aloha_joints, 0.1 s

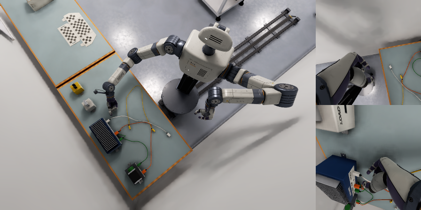R joints 17 47 -7 74 79 -57 129, 631 -443 59, 83 54 -14, -10 -10 -99, 14, tips 16 27 124, 15 67 125, 7 44 70, -10 41 62, -22 40 56. L joints 152 36 -121 122 120 -82 159, 419 125 406, 20 -47 -86, -14 -88 45, 13, tips 15 -27 124, 15 -67 126, 7 -43 74, -10 -40 66, -21 -39 59. Torso joints 769. Base. Camera 729 -51 1450, -24 -7 -97, -45 89 5
[2.651, 0.629, -2.106, 2.123, 2.094, -1.424, 2.774, 0.13, 0.015, -0.027, 0.124, 0.015, -0.067, 0.126, 0.007, -0.043, 0.074, -0.010, -0.040, 0.066, -0.021, -0.039, 0.059, 0.291, 0.819, -0.125, 1.287, 1.374, -0.991, 2.255, 0.14, 0.016, 0.027, 0.124, 0.015, 0.067, 0.125, 0.007, 0.044, 0.070, -0.010, 0.041, 0.062, -0.022, 0.040, 0.056, 0.769, 0.000, 0.000, 0.000]

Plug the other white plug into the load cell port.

[2.651, 0.629, -2.107, 2.124, 2.093, -1.423, 2.775, 0.13, 0.016, -0.027, 0.124, 0.015, -0.066, 0.126, 0.006, -0.043, 0.073, -0.010, -0.040, 0.066, -0.021, -0.039, 0.059, 0.227, 0.914, -0.146, 1.427, 1.381, -1.043, 2.240, 0.16, 0.015, 0.025, 0.124, 0.015, 0.068, 0.125, 0.007, 0.044, 0.072, -0.010, 0.040, 0.065, -0.021, 0.039, 0.058, 0.770, 0.000, 0.000, 0.000]
